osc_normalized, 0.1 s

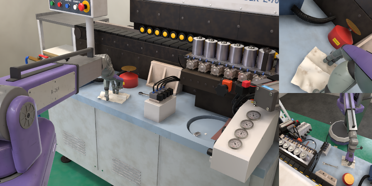R 321 761 50, 0 -1 -100, 50 87 -1, 68, tips 14 6 122, 23 88 123, 6 91 123, -9 31 76, -17 32 67. Camera 297 -590 669, 11 90 -41, 99 -11 2

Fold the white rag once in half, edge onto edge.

[0.002, 0.003, 0.002, 0.000, 0.000, 0.000, 0.09, -0.002, -0.019, 0.003, 0.000, 0.000, 0.000, 0.000, 0.000, 0.000, 0.000, -0.002, -0.008, 0.000, -0.003, -0.011]
